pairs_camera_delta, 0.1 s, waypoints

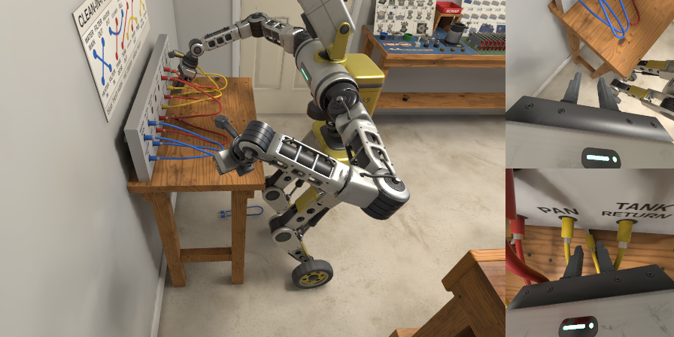R -346 -372 1487, -49 74 47, -35 -65 67, 26. L -66 -4 838, -35 27 90, 83 -36 43, 31. Base. Camera 1590, 4 -73 -69

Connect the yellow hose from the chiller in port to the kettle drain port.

R: position x=-5 y=+11 z=+16 rotation rx=-8.4 ry=+3.2 rz=-2.8 grip=+1 | L: position x=-1 y=+0 z=+0 rotation rx=+0.0 ry=-0.2 rz=-0.3 | base forward=+0 left=+0 turn_left=+0.0
